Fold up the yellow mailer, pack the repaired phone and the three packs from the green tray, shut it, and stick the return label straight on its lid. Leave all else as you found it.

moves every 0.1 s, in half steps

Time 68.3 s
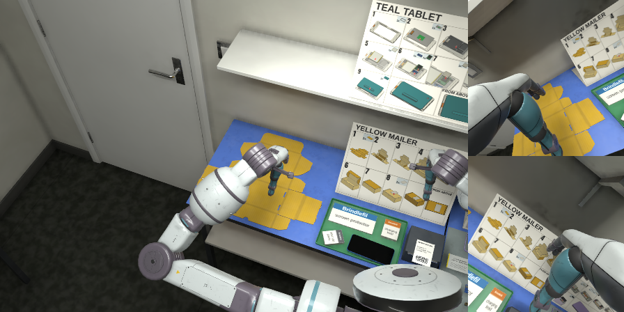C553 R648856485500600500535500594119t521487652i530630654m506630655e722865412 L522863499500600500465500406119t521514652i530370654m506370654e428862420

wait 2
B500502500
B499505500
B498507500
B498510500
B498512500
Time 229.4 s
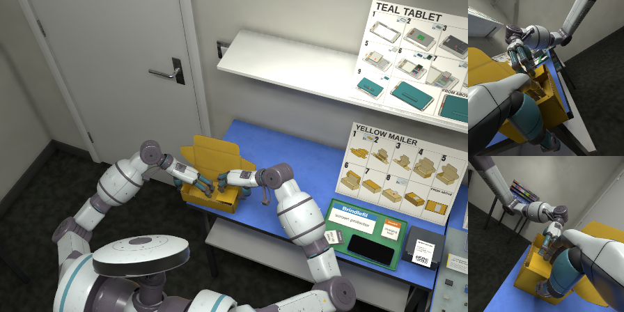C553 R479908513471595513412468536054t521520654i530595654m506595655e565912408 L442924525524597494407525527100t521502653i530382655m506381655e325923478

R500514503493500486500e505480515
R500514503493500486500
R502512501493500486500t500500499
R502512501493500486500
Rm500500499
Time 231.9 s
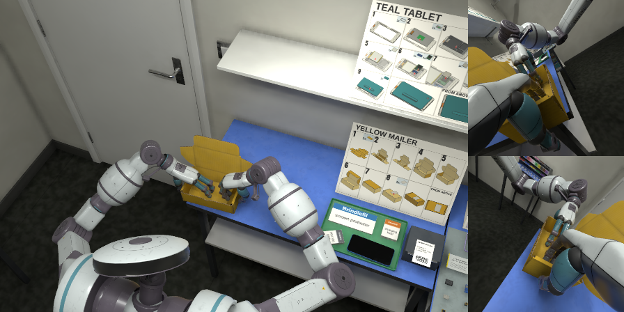C553 R482917512497600501408496539033t522534652i530585654m506588654e565904416 L442924525524597494407525527100t521502653i530382655m506382655e325924478

R510508501t500501500i500497500m500499500 Lm500504500
R506506502t500501500m500499500
R503504503t500502500m500498500
Rt500503500i499496500m500498500
Rt500504499i499496499m500498499
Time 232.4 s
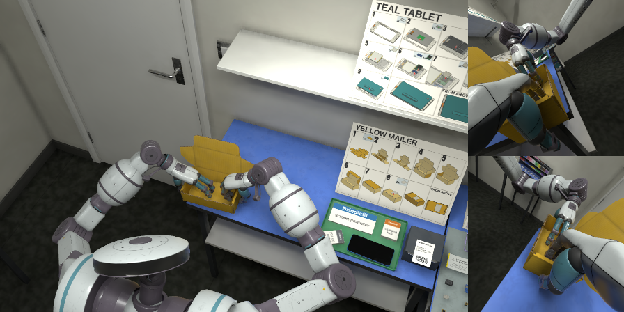C553 R483918512497600502408496539028t522536652i530583654m506586654e565904415 L442924525524597494407525527100t521502653i530382655m506381654e325924478

Rt500505499i500495499m500497499
Rt500505499i500494499m500497500
Rt500505499i500494499m500497500
Rt500505499i500494499 Lm500504501
Rt500506499i500494499m500497500
Rt500507498i500493498
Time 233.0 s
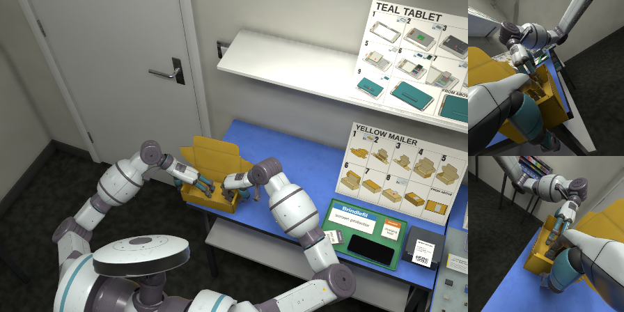C553 R483918512497600501408496539021t522540651i530580654m506583654e565904415 L442924525524597494407525527100t521502653i530382655m506382654e325924478

Rt500508498i500492498m500496499 Lm500504502
Rt501510498i499491498m500496499
Rt501511497
Rt501512497i499491498m500496499
Rt501514496i500490497m500495499
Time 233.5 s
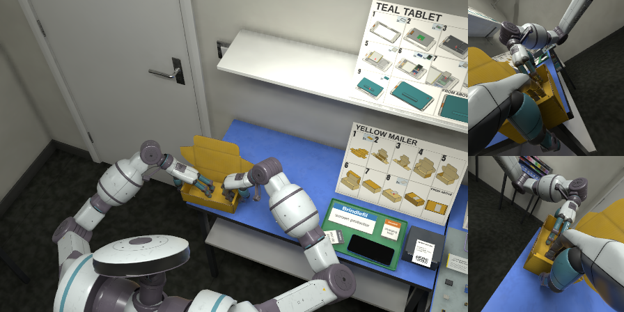C553 R483918512497600502408496539018t522541652i529578654m506580654e565904415 L442924525524597494407525527100t521502653i530382655m506382655e325924478

Rt501515496i500489497
Rt501516496i500489497m500495499
Rt501517495i500488497
Rt501518494i500489496m500495498
Rt502519493i500489496 Lm500503500
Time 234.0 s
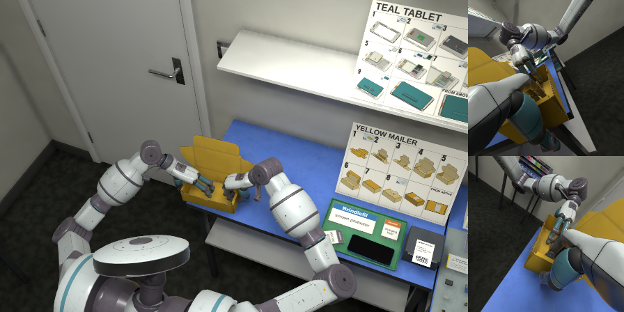C553 R484918512497600501408497539010t522544652i530573653m506576653e565904415 L442924525524597494407525527099t521502653i530382655m506382655e325924478

Rt502519493i500489496m500496499
Rt502518493m500497499
Rt502519493 Lm500501501
Ri499491497m500497499 L500508500
Ri499490497 L497496500
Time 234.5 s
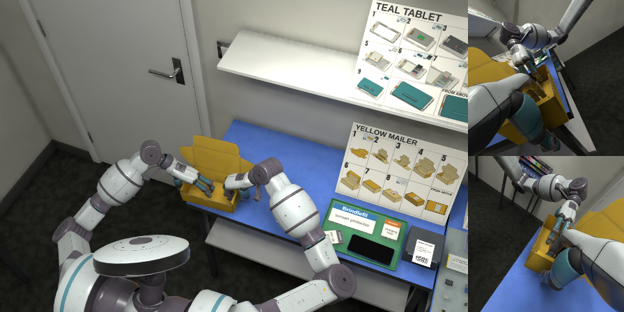C553 R484918512497600501408496539005t522547651i530571653m506573652e565904415 L442924525524597494407525527099t521502653i530382655m506384654e325924478

Rt502519493m500496499 L494482500m500500501
Rt502519493i500489496 L493470502
Rt502519493i500488496m500495499 L495456503m500498500
Rm501494498 L497442503m500498499
R506500500 L499428504
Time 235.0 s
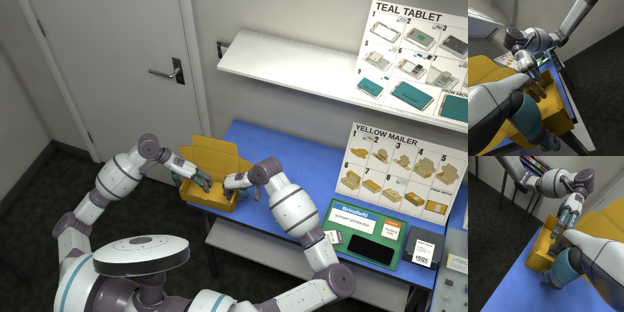C553 R483918512497600501408496539004t522548651i530571653m506574653e565904415 L441914526522597494406523527099t521502653i530382655m506382655e325920482

R521500500 L498418506
R537500500 L498424506498496499500
R546500503 L499452507492488493500e495484506
R546500503 L501482511485480490500
R543500503 L502498515482476487500
